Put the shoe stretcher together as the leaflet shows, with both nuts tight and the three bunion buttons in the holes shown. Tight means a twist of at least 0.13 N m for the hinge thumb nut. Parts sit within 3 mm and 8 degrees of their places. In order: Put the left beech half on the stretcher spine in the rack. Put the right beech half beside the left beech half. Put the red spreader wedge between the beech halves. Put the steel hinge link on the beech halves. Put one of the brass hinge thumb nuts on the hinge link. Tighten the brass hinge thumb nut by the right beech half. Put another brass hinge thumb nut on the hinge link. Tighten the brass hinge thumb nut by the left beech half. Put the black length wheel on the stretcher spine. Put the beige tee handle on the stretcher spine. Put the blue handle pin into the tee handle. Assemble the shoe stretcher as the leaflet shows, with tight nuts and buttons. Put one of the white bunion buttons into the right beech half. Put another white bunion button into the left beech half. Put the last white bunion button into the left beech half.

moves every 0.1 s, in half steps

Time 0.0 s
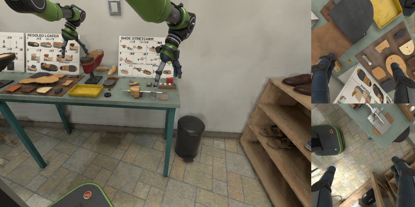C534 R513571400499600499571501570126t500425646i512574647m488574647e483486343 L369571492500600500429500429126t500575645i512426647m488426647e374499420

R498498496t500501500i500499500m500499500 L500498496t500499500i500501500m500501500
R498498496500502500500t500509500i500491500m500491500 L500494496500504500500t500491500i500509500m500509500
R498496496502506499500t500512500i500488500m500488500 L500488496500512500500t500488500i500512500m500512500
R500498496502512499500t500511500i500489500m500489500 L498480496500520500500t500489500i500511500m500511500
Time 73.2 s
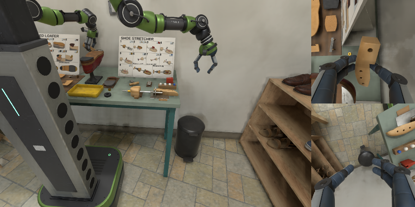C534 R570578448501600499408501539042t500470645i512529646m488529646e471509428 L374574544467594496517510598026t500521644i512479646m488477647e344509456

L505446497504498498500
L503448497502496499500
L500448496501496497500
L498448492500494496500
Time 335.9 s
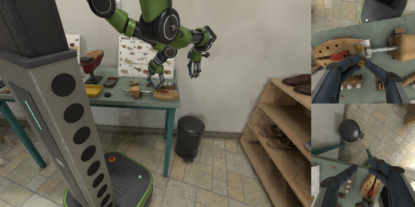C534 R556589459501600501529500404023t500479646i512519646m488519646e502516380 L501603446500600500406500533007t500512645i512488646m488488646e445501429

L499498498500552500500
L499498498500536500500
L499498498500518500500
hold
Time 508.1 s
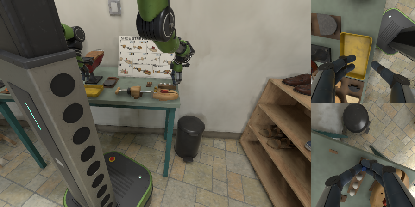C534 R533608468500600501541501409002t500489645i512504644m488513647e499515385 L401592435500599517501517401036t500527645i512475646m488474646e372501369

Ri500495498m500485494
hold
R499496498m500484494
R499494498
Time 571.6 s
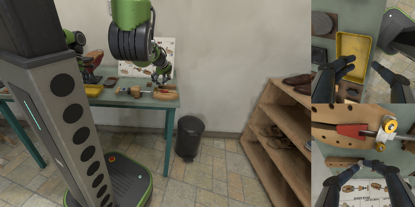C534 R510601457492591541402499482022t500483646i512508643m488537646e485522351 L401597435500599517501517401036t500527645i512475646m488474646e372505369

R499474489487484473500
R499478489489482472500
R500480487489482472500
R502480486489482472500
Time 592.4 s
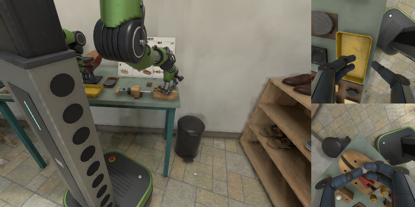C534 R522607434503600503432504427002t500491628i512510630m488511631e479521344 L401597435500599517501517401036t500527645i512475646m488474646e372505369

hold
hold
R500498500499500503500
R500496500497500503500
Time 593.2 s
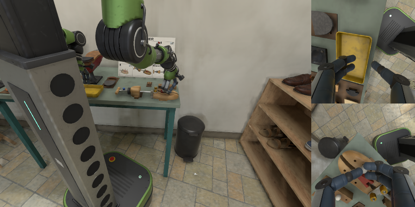C534 R522606434500600499432499427002t500491629i512509630m488510631e479521346 L401597435500599517501517401036t500527645i512475646m488474646e372505369

hold
R500500500
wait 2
R501502502i500497500m500494496
hold
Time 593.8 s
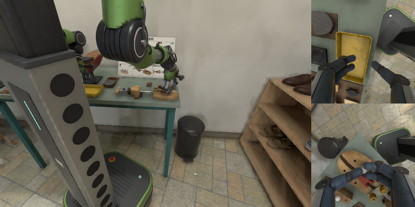C534 R522607434500600498432499427002t500491629i512509630m488510630e480521346 L401597435500599517501517401036t500527645i512475646m488474646e372505369

R500500500
hold
hold
hold
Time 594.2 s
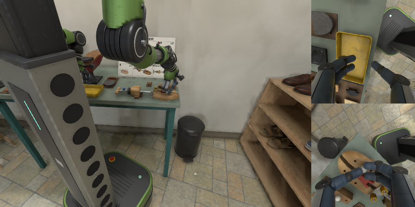C534 R522607434500600498432499427001t500491629i512509631m488508629e480521347 L401597435500599517501517401036t500527645i512475646m488474646e372505369

hold
R501500497t500505498i500496497m500498500
hold
hold
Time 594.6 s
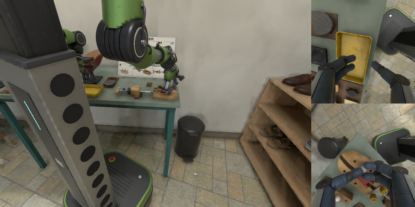C534 R522607434500600498432499427000t500491629i512509631m488505628e479521346 L401597435500599517501517401036t500527645i512475646m488474646e372505369

hold
R500498500499500498500t500505497i500495497
R500498500497500493500
R498498501493500485500
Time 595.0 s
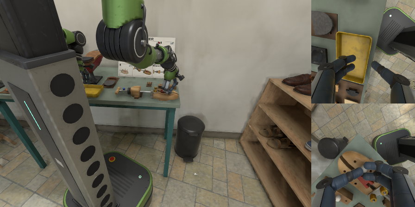C534 R522606434501600498432499427000t500492629i512510631m488506628e480521346 L401597435500599517501517401036t500527645i512475646m488474646e372505369

R498500501491500480500
R497500503490500478500
R497500503490500478500
R499500503493500485500
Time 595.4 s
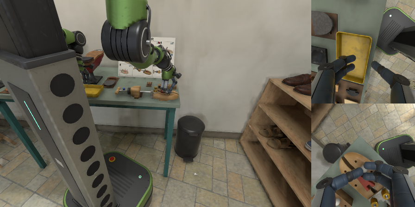C534 R522606434514599492432504427000t500492629i512510631m488506628e482522347 L401597435500599517501517401036t500527645i512475646m488474646e372505369

hold
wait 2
R499500498
hold
R497500497
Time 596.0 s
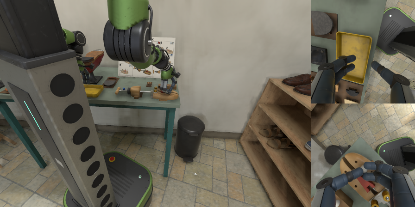C534 R522606434517598490432504427000t500492629i512510631m488506628e483522348 L401597435500599517501517401036t500527645i512475646m488474646e372505369

hold
hold
R500500500
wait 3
R502500499
hold
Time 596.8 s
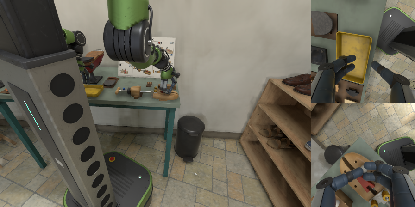C534 R522607434517598490432504427000t500492629i512510631m488506628e483522348 L401597435500599517501517401036t500527645i512475646m488474646e372505369

hold
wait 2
R500502500
R500504500 L500504500
R500506500e501506502 L500506500e500506500
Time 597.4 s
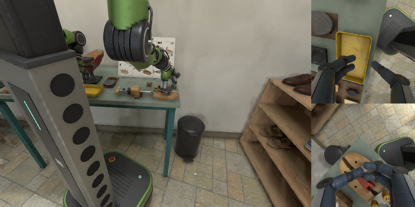C534 R522607434517598490432504427000t500492629i512509631m488506628e483522348 L401598435500599517501517401036t500527645i512475646m488474646e372505369

R500506500 L500506500
L500504500
R500502500
hold
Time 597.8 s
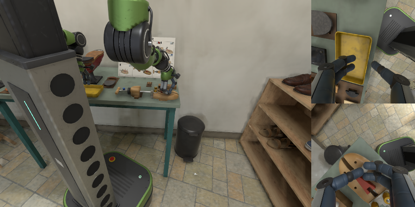C534 R522608434517598490432504427000t500494628i512507630m488505628e483522348 L401599435500599517501517401036t500527645i512475646m488474646e372506369

hold
Rt500503499m500499501
Ri500498500
hold
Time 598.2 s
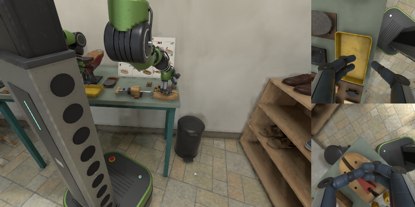C534 R522608434517598490432504427000t500494628i512505629m488505628e483522348 L401599435500599517501517401036t500527645i512475646m488474646e372506369

Rm500499500
Rt500500499i500501500m500502501
Rt500493501i500507501m500507502
Rt500488501i500511501m500511502
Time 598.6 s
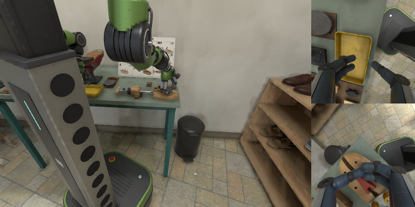C534 R522608434517598490432504427000t500493628i512506629m488506628e483522348 L401599435500599517501517401036t500527645i512475646m488474646e372506369

Ri500512502m500512502
Ri500511502m500512502
Ri500506501m500507501
Ri500502500m500502500
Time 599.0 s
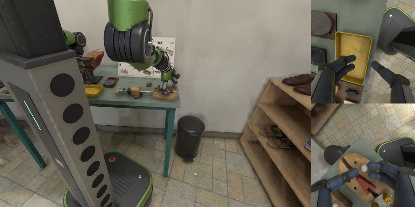C534 R522608434517598490432504427019t500483629i512518631m488518630e483522348 L401599435500599517501517401036t500527645i512475646m488474646e372506369

Ri500499500m500499500
hold
hold
R498498501
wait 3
R500490500
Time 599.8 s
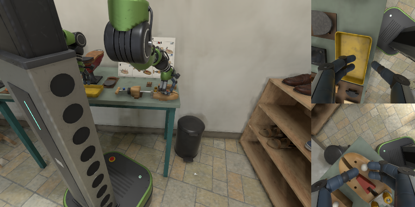C534 R522608434517598490432504427018t500482629i512517631m488517630e483522348 L401599435500599517501517401036t500527645i512475646m488474646e372506369

R500480500500502500500
R500472504502510499500
R500470509503518501500
R498474519504530500500
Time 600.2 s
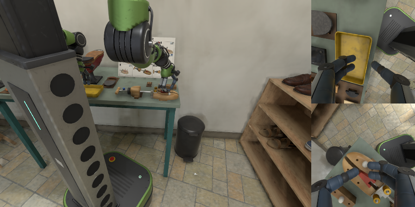C534 R522603435516598490427505432018t500482629i512517631m488517630e483522348 L401599435500599517501517401036t500527645i512475646m488474646e372506369

R496480529505538502500
R495488537507542501500
R495494542507542501500
R495498542507544501500
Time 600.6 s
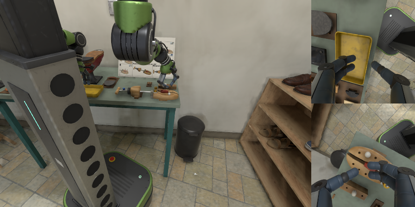C534 R521601441513599491412507453018t500482629i512517631m488517630e485523355 L401599435500599517501517401036t500527645i512475646m488474646e372506369

R495500542508544503500
R495500542508544503500
R495500542505542502500 L499500498
R494498545505542502500
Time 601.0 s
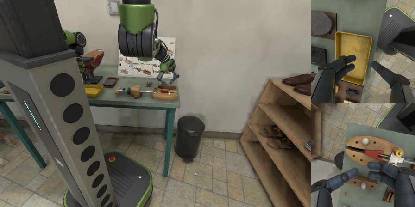C534 R520601449509599493403507479018t500482629i512517631m488517630e487524365 L401599435500599517501517401036t500527645i512475646m488474646e372506369

R494498545505542502500
R495500546508544503500
R495500546507544501500
R495502551507542501500
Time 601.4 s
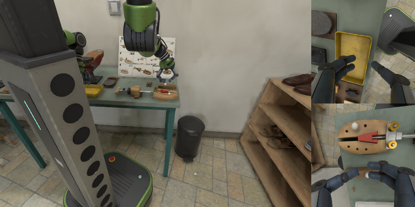C534 R519601457506600495400507506018t500482629i512517631m488517630e488523377 L401599435500599517501517401036t500527645i512475646m488474646e372506369

R494506554507542501500
R495514551506538504500
R496520544505532502500
R498524529503522501500
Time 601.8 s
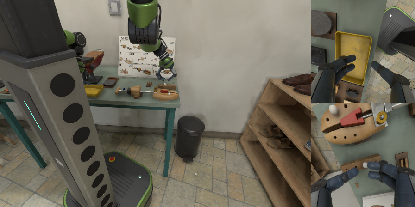C534 R518604466504600498404505528018t500482629i512517631m488517630e490520391 L401599435500599517501517401036t500527645i512475646m488474646e372506369

R500526513
R499518503
hold
hold
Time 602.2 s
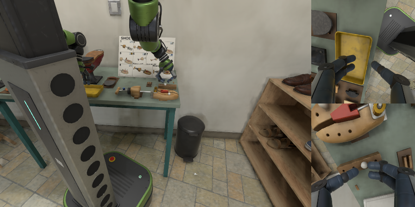C534 R518607467504600498405505531018t500482629i512517631m488517630e490518395 L401599435500599517501517401036t500527645i512475646m488474646e372506369

hold
R499502498
R500506500
R500508500
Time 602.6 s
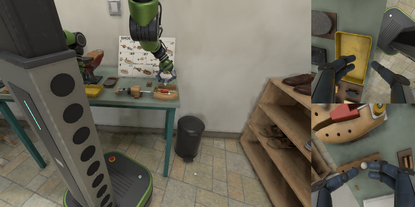C534 R518608467504600498405505531018t500482629i512517631m488517630e490518396 L401599435500599517501517401036t500527645i512475646m488474646e372506369

R499510498
R501510497
R501510497
R501510497
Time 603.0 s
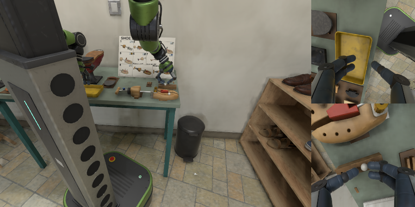C534 R518610467504600497405505531018t500482629i512517631m488517630e490518397 L401599435500599517501517401036t500527645i512475646m488474646e372506369

R499510498
R499510498
hold
R499504498
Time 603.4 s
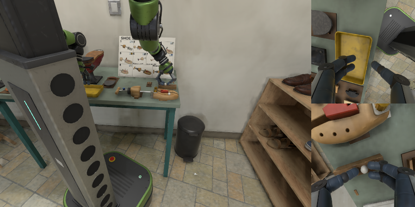C534 R518612467504600497405505531018t500482629i512517631m488517630e490518398 L401599435500599517501517401036t500527645i512475646m488474646e372506369

R499502498
R499504498
hold
R499498498
Rt500499501
hold
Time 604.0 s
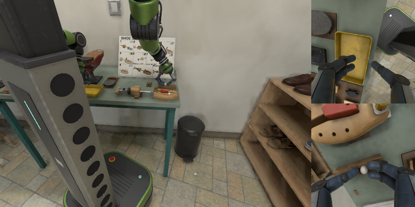C534 R518612467504600498405505531018t500482629i512517631m488517630e490517398 L401599435500599517501517401036t500527645i512475646m488474646e372506369

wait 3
Rt500503500i500497500m500497500
Rt500505500i500495500m500495500
Rt500505500i500495500
Rt500505500i500495500m500495500
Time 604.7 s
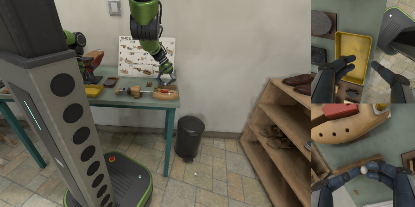C534 R518612467504600498405505531011t500486630i512513631m488514630e490518398 L401599435500599517501517401036t500527645i512475646m488474646e372506369

Rt500505500i500495500m500495500
Rt500501500i500495500m500495500
Rt500501499i500499499m500499499
Rt500504497i500498498m500498498
hold
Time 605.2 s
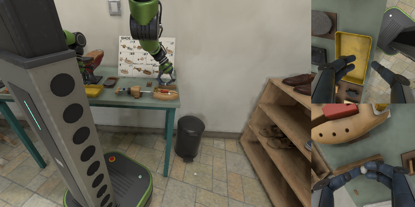C534 R518612467504600498405505531007t500487630i512511631m488511631e490518398 L401599435500599517501517401036t500527645i512475646m488474646e372506369

R502500499i500497498
hold
hold
hold
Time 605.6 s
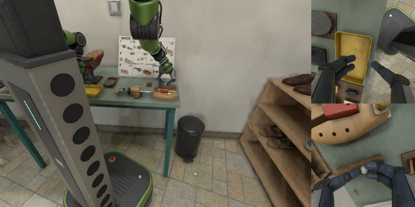C534 R518612467504600498405505531007t500488629i512511631m488512631e490517398 L401599435500599517501517401036t500527645i512475646m488474646e372506369

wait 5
R499498498
R499494498
R499490498
R500486500
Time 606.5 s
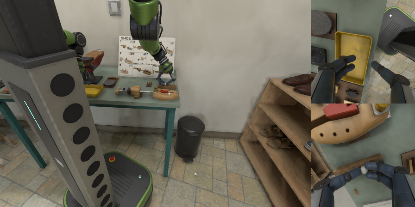C534 R518611467504600498405505531007t500488629i512511631m488512631e490518397 L401599435500599517501517401036t500527645i512475646m488474646e372506369

R500482500
R501480497
R500478496
R499478489t500503499m500496498
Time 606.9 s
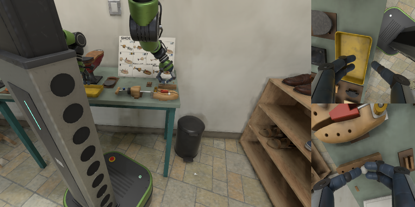C534 R518608467504600498405505531006t500488629i512511631m488512631e490518395 L401599435500599517501517401036t500527645i512475646m488474646e372506369

R498478481500502500500
R498480472500506500500
R498486461500510500500
R497490455500514500500
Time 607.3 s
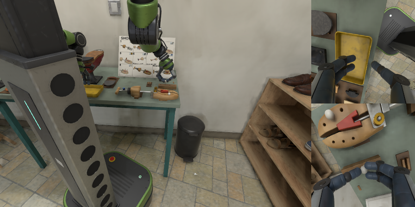C534 R518604463504600498406505534006t500488629i512511631m488512631e490520390 L401599435500599517501517401036t500527645i512475646m488474646e372506369

R497496451500518500500
R497498451500518500500
R497500451500518500500
R497500451500518500500
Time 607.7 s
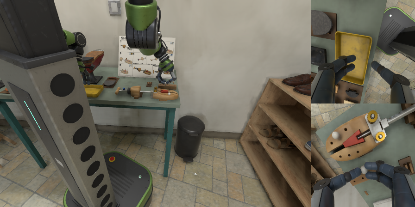C534 R518604454504600497410505544006t500488629i512511631m488512631e489522382 L401599435500599517501517401036t500527645i512475646m488474646e372506369

R498502457500514500500
R497506464500512500500
R497510475
R499510483
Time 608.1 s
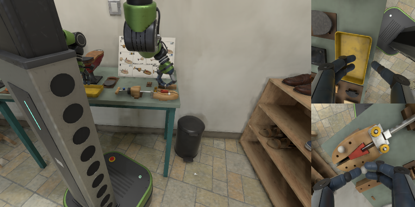C534 R517605447504600497414505551006t500488629i512511631m488512631e488523377 L401599435500599517501517401036t500527645i512475646m488474646e372506369

hold
R500504496
Ri500496498
R499500498
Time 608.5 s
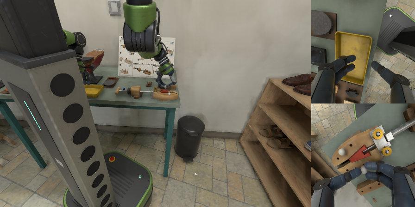C534 R517606446504600497414505551006t500488629i512511631m488511631e488523376 L401599435500599517501517401036t500527645i512475646m488474646e372506369

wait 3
R499500498
R499504498 L499504498
R499506498e500508500 L499506498e500508500
hold
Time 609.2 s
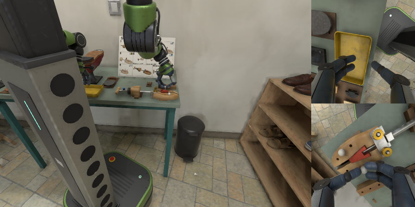C534 R517607446504600497414505551006t500488629i512511631m488511631e488523376 L401599435500599517501517401036t500527645i512475646m488474646e372506369

R500502500 L500502500
hold
hold
hold
R499500498 L499502498
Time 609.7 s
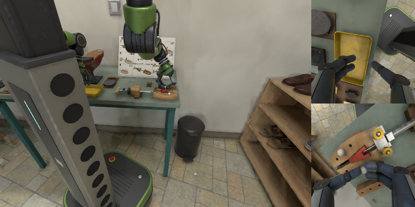C534 R517607447504600497414505551006t500488629i512511631m488511631e488524376 L401600435500599517501517401036t500527645i512475646m488474646e372507369

R499504498 L499504498
R499506498e500506500 L499506498e500506500
R500506500 L500506500
R500506500i500498499m500498499 L500506500
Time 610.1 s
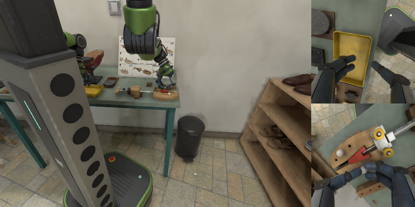C534 R517608446504600497414505551004t500489629i512510630m488510630e488525376 L401601435500599517501517401036t500527645i512475646m488474646e372508369

R502504499e500508500 Le500506500
L499502498
hold
hold
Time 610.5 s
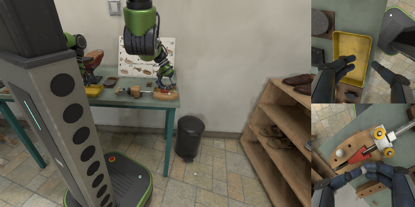C534 R517608447504600497414505551005t500489629i512510630m488511630e488526376 L401601435500599517501517401036t500527645i512475646m488474646e372509369

R499500498t500503499
hold
hold
Rm500498499
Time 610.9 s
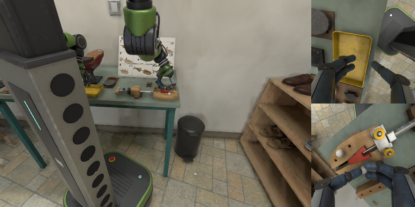C534 R517609446504600497414505551004t500490629i512510630m488511630e488526376 L401601435500599517501517401036t500527645i512475646m488474646e372509369

Rt500500499i500500499m500500499
Rt500495500i500504500m500503500
Rt500493501i500506500m500505500
Rt500493501m500506500
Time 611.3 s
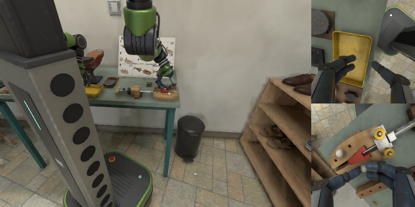C534 R517609446504600497414505551012t500485629i512514630m488514630e488526376 L401601435500599517501517401036t500527645i512475646m488474646e372509369

Rm500504500
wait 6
R500498500
R500494500
R500490500
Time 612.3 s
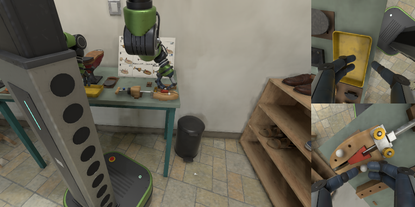C534 R517608447504600497414505551018t500482630i512517631m488517630e488526376 L401601435500599517501517401036t500527645i512475646m488474646e372509369

R499482498
R501474497
R502464495
R504456489
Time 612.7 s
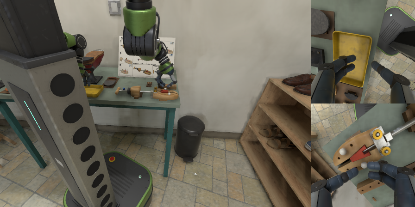C534 R517604446504600497414505551018t500482630i512517631m488517630e488526375 L401601435500599517501517401036t500527645i512475646m488474646e372509369

R504452485
R504456480
R504470485
hold
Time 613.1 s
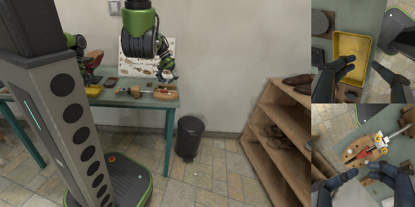C534 R518596444504600497414504551018t500482630i512517631m488517630e487526370 L401601435500599517501517401036t500527645i512475646m488474646e372509369

hold
R499500498
hold
hold
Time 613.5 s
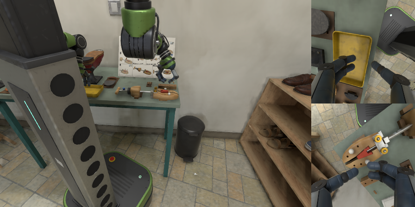C534 R518596443504600497414505551018t500482630i512517631m488517630e487526370 L401601435500599517501517401036t500527645i512475646m488474646e372509369

B499495502
B498486506
B496476510
B495468513
